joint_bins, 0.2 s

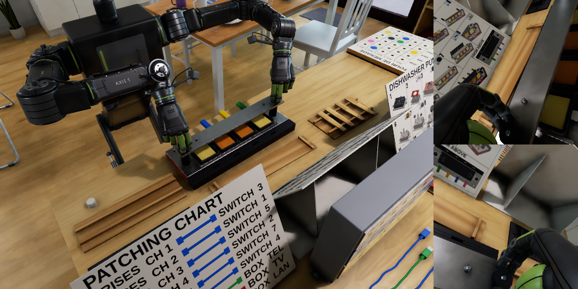R joints 102 13 -95 109 64 -93 105, 451 22 121, 1 0 -100, 99 -16 1, 20, tips 15 30 124, 24 65 125, 6 65 125, -10 43 56, -22 41 51. L joints 122 90 -116 106 106 -61 -23, 425 403 120, 0 -1 -100, -81 59 0, 20, tips 15 -30 123, 23 -66 125, 6 -64 124, -10 -43 56, -22 -42 51. Torso joints 405. Base. Camera 1068 -205 767, -61 34 -71, 53 85 -5

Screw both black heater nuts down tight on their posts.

127 120 129 119 133 113 149 14 128 128 128 128 128 128 128 128 128 128 128 128 128 128 128 125 123 129 117 148 122 92 14 128 128 128 128 128 128 128 128 128 128 128 128 128 128 128 128 128 128 128
